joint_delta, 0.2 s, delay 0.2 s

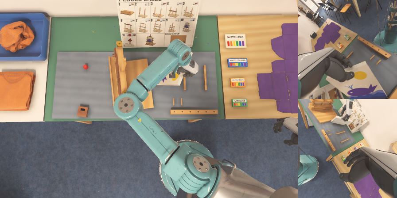R joints 95 19 -68 118 88 -99 50, 325 -20 380, -23 -26 -94, 63 70 -35, 32, tips 15 24 124, 24 71 125, 6 71 125. L joints 49 75 -43 97 96 -79 -50, 411 421 226, -10 24 -97, -40 88 26, 20, tips 16 -31 124, 24 -60 126, 6 -71 126. Torso joints 387. Base. Camera 77 421 1154, 16 8 -98, 49 -87 0

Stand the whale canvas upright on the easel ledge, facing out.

R500500500500500500500501t500500500i500501500m500500500 L500500500500500500500496t499495500i500500499m500500499 B500500500
